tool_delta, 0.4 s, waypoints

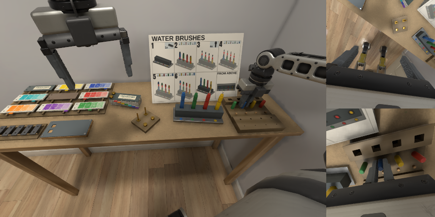R 359 409 438, 0 100 0, 100 0 6, 13. L -135 156 256, 0 100 0, 91 0 41, 110. Camera 448, 0 71 71, 100 0 0

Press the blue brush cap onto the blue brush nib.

R499494467500500500487 L500501500
